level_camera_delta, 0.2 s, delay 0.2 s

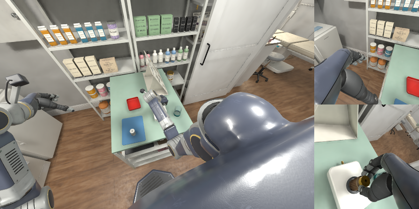R 24 652 502, 0 100 -1, 64 1 76, 20, tips 16 28 124, 24 64 125, 6 64 125, -10 40 60, -21 40 55. L -403 349 280, 29 81 51, 84 4 -54, 96, tips 15 12 123, 21 -106 124, 4 -106 125, -13 -107 122, -28 -104 102. Base. Head -36 52. Camera 760, 0 79 62, 100 0 0

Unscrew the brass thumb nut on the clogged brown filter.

R501500499500404500485t500516495i499495499m500491497r500501496l500501497 L500500500500500500500 B500500500 E500499
